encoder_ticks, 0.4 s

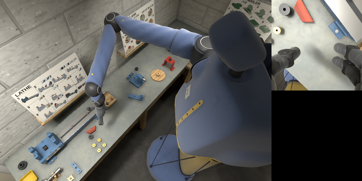R joints 87 31 -109 113 -69 -16 -108, 657 -82 980, 10 4 -99, 16 -99 -2, 65, tips 0 -44 177, 15 43 178, -15 43 178. Torso joints 912. Base. Camera 370 380 2106, 4 -53 -84, -100 -8 0
3035,2399,805,3338,1264,1862,816,65,0,-44,177,15,43,178,-15,43,178,912,0,0,2048

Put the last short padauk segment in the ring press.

3019,2332,790,3243,1304,1868,649,65,0,-44,177,15,42,178,-15,42,178,912,0,0,2048
